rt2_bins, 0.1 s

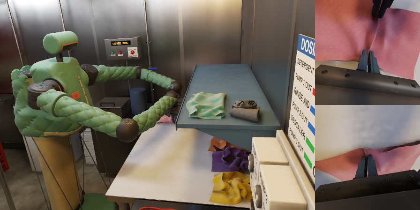R 699 267 916, -4 34 -94, -99 -10 0, 5. L 690 372 916, 4 -34 -94, -99 -10 0, 5. Base. Camera 1104 -1336 1646, -29 89 -34, 96 28 -8

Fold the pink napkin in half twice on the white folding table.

0 128 128 128 128 128 128 237 128 128 128 128 129 128 236 128 128 128
